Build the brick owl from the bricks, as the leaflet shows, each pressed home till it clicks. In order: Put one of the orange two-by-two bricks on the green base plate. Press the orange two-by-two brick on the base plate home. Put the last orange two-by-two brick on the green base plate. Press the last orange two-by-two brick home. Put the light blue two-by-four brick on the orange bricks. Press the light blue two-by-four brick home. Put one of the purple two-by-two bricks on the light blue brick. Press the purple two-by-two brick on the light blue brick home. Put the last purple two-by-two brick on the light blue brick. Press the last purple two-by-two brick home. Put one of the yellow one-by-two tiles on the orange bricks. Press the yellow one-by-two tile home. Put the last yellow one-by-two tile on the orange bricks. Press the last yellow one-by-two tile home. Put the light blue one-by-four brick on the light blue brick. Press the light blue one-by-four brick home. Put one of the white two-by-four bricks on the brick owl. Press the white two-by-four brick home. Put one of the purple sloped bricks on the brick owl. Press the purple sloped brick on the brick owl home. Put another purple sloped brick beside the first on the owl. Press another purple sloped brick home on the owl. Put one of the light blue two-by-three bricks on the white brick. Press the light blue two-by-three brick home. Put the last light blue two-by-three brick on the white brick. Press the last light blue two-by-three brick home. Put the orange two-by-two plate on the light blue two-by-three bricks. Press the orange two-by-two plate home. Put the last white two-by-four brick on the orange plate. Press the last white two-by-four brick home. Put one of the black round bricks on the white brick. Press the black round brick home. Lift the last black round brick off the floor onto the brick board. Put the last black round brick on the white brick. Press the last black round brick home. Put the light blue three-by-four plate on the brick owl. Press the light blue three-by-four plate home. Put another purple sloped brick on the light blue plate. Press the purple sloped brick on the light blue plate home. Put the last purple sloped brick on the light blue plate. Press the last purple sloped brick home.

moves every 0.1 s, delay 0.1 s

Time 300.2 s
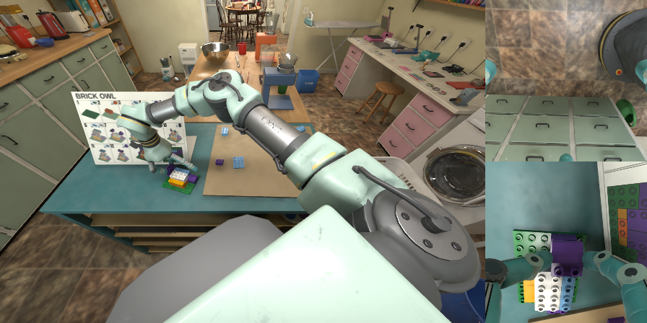C550 R427630349504600508567492574091t500477646i518515649m402557626e492550338 L365586245500600500585500553142t500582647i571459647m429459647e365547177 E468550

R504503497
R504503497
R504503497
R504503497
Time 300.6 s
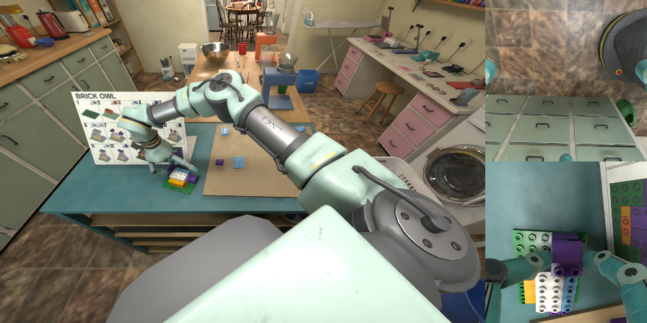C550 R428631348504600508567492573091t500477646i518515649m402557626e492550338 L365586245500600500585500553142t500582647i571459647m429459647e365547177 E468550

R504502498
hold
hold
hold
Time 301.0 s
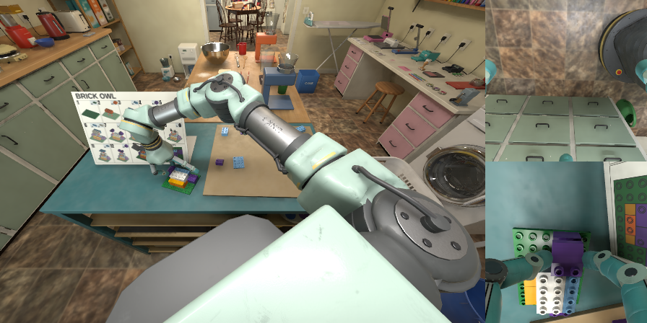C550 R428632348504600508567492573091t500477646i518515649m402557626e493551338 L365586245500600500585500553142t500582647i571459647m429459647e365547177 E468550

hold
R502498500500500499500
R501498500
R501498500500500498500
hold
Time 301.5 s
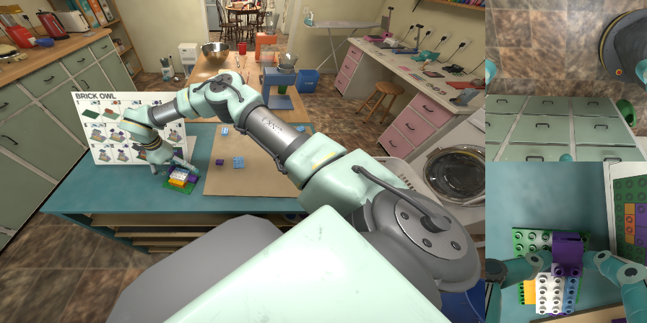C550 R428632348505600508567491573091t500477646i518515649m402557626e492551338 L365586245500600500585500553142t500582647i571459647m429459647e365547177 E468550

hold
hold
hold
R502499500501500501500
hold
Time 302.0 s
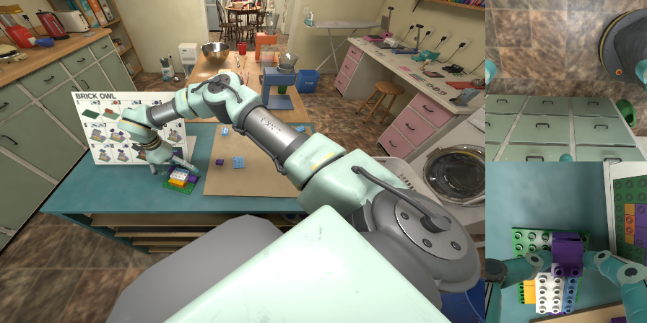C550 R428632348506600508567490573091t500477646i518515649m402557626e492551337 L365586245500600500585500553142t500582647i571459647m429459647e365547177 E468550

hold
R502500499500500501500
hold
R501501499
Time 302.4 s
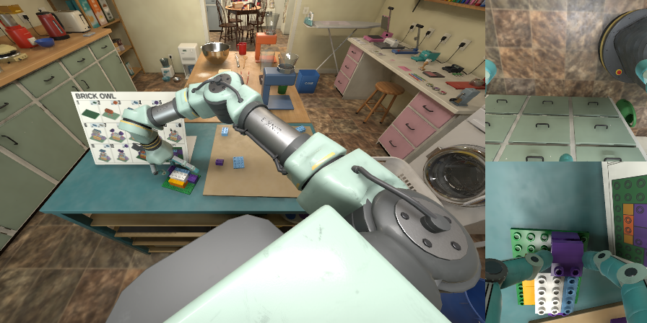C550 R428632348505600508567490573091t500477646i518515649m402557626e492551338 L365586245500600500585500553142t500582647i571459647m429459647e365547177 E468550

R501501499
hold
hold
hold
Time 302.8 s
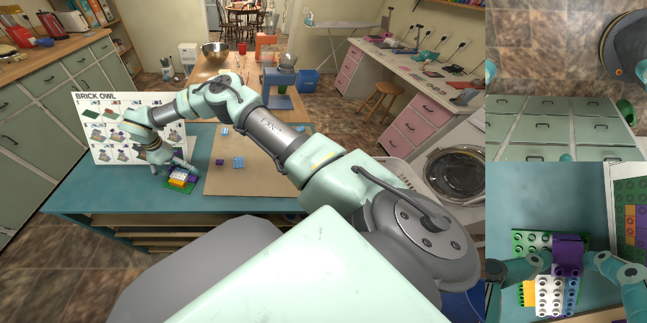C550 R428633348505600508567491573090t500477646i518515649m402557626e492551338 L365586245500600500585500553142t500582647i571459647m429459647e365547177 E468550

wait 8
Rt500487500i509505500
Rt500488499i508505500
Rt500489498i508505499
Rt500495500i506502499
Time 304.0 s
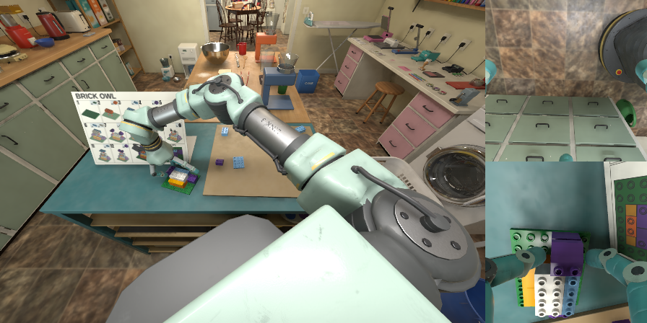C550 R428633348505600508567491573103t500466644i525519649m402557626e492551338 L365586245500600500585500553142t500582647i571459647m429459647e365547177 E468550

Rt500499502i504499499
Rt500501502i502498499
Rt500502501i501498499
R502498500
hold
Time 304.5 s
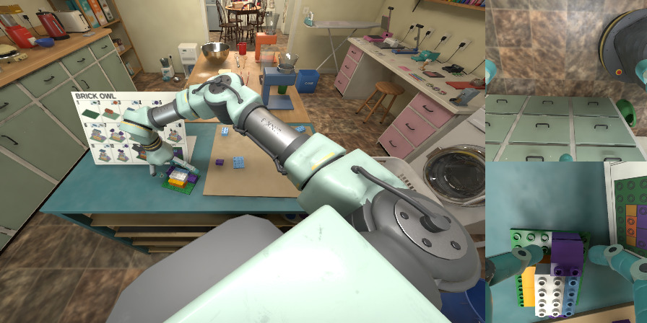C550 R428633348505600508567491573105t500466646i529517647m402557626e492551338 L365586245500600500585500553142t500582647i571459647m429459647e365547177 E468550

hold
R502495499
R502491499i500500499
R502486499
R502484500499501501500
R502484501496505503500
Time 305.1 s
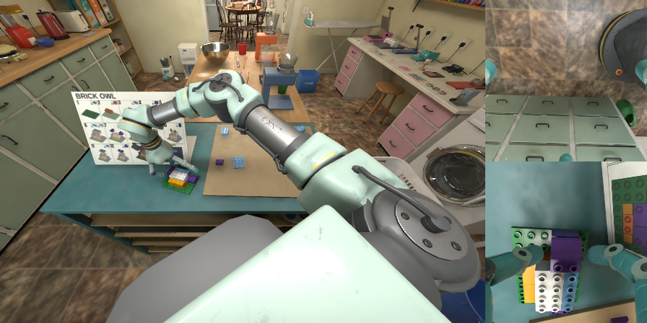C550 R428630348505600508567491573104t500466646i529517646m402557626e493549338 L365586245500600500585500553142t500582647i571459647m429459647e365547177 E468550

R501485502492509505500
R501489502492509505500
R501493501
hold
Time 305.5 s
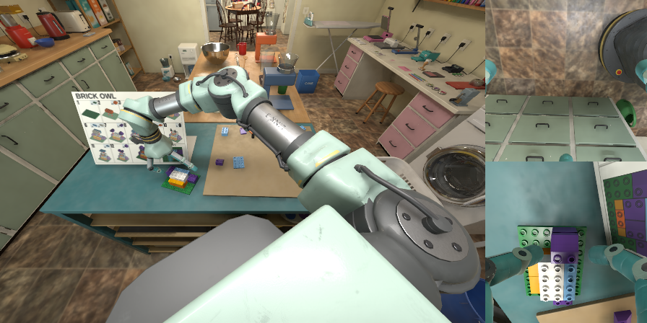C550 R428626349501600501573498568105t500466646i529517646m402557626e495549340 L365586245500600500585500553142t500582647i571459647m429459647e365547177 E468550

hold
hold
Rt500510500i492495500
Rt500505504i494496502
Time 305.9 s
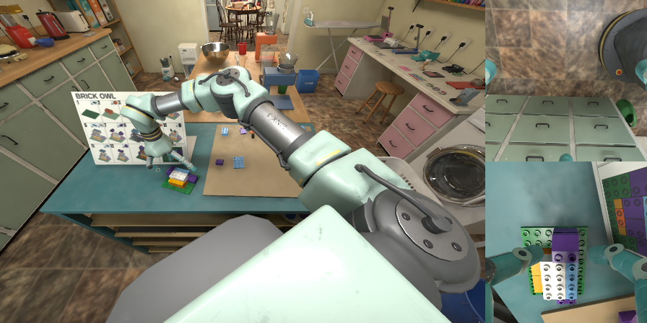C550 R428626349500600500574500567102t500468646i527516646m402557626e496549340 L365586244500600500585500553142t500582647i571459647m429459647e365547177 E468550

Rt500505504i494496502
Rt500509502i494496501
Rt500514499i494496501
Rt500516497i493496501
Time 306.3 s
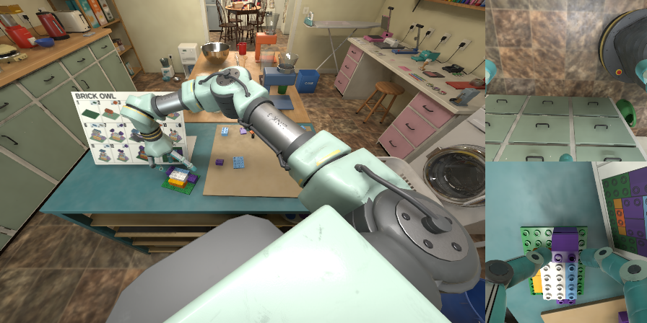C550 R428626349500600500574500567088t500480650i520511649m402557626e496549340 L365586245500600500585500553142t500582647i571459647m429459647e365547177 E468550

Rt500512497i492495500
Ri491495498
Ri491495497
hold
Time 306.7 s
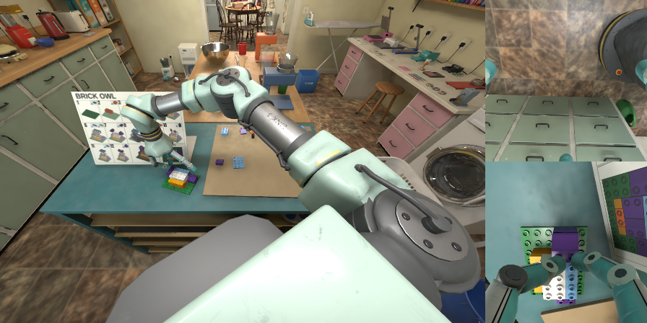C550 R428626349500600500574500567072t500492647i510506648m402557626e496549340 L365586245500600500585500553142t500582647i571459647m429459647e365547177 E468550

Ri497498499
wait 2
R502501499
R501503498500499501500
R501505498
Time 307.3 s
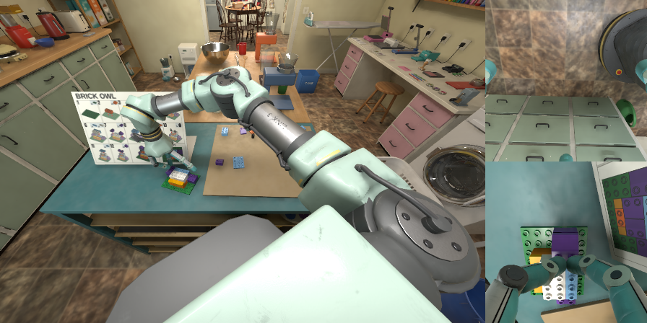C550 R428627349500600500574500567071t500492647i508504647m402557626e496549340 L365586245500600500585500553142t500582647i571459647m429459647e365547177 E468550

R501505498
R501505499
R502505499
R502505500
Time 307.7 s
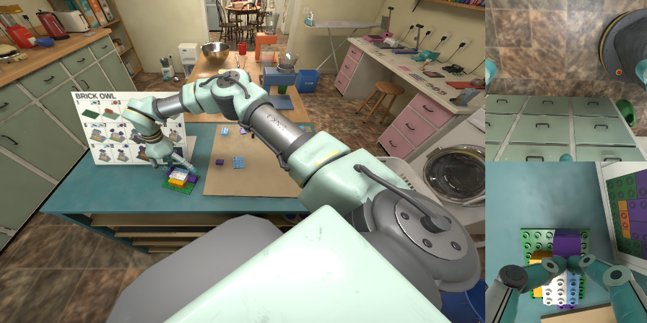C550 R427628348500600500573500568070t500492647i507505647m402557626e496550340 L365586244500600500585500553142t500582647i571459647m429459647e365547177 E468550

R502506499
R502508500i500498500
R502509499
R502510499500500499500
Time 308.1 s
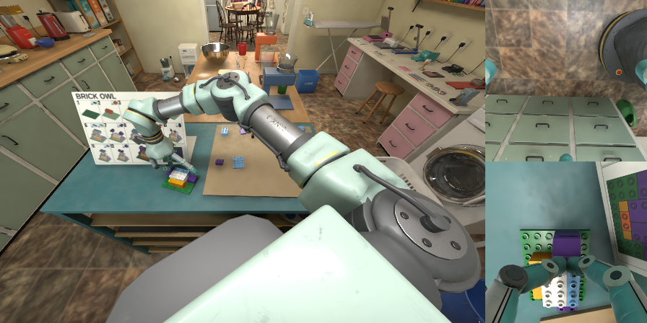C550 R427629349499600500573501568069t500493646i506505646m402557626e495551340 L364586245500600500585500553142t500582647i571459647m429459647e364547177 E468550

R502510499t500499501i501497501
Rt500498501i502497501
R503510499
hold
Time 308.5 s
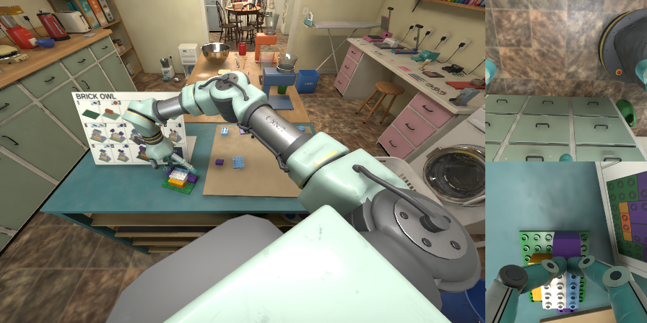C550 R427629349499600500573500568069t500493646i506504646m402557626e495551340 L364586245500600500585500553142t500582647i571459647m429459647e364547178 E468550

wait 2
R503507499
R503504499
R503500499
R503497499
R502494498
